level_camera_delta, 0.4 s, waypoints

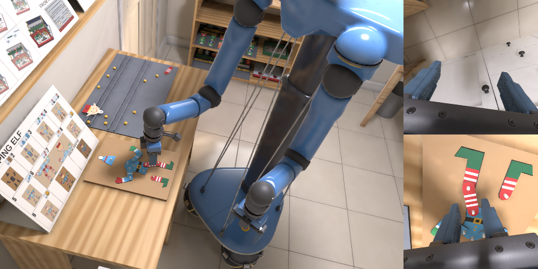R -51 1064 824, 0 100 0, 22 0 -98, 35. L 291 1068 549, -2 100 -2, 77 0 -63, 94. Base. Camera 1120, 10 74 67, 99 -13 0

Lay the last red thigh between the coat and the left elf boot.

R476491650497474508500 B500500500
